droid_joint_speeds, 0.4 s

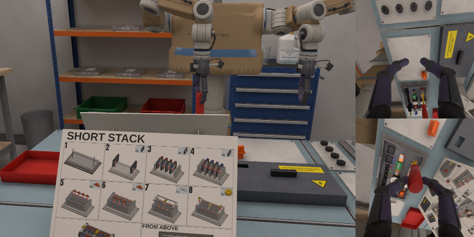R joints 109 -5 -108 81 -73 21 154, 388 -41 223, 1 0 -100, 92 38 1, 25, tips 0 -20 146, 0 21 147. L joints 119 48 -119 117 -75 13 -25, 348 332 225, 0 0 -100, 100 0 0, 24, tips 0 20 146, 0 -20 146. Torso joints 629. Base. Camera 1551 25 537, -94 -12 -32, -13 99 1

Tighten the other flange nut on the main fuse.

[0.00, 0.00, 0.00, 0.00, 0.00, 0.00, 0.00, 0.73, 0.000, -0.031, 0.006, 0.000, 0.039, 0.008, 0.00, 0.00, 0.00, 0.00, 0.00, 0.00, 0.00, 0.81, 0.000, 0.000, 0.000, 0.000, 0.000, 0.000, 0.000, 0.000, 0.000, 0.000]
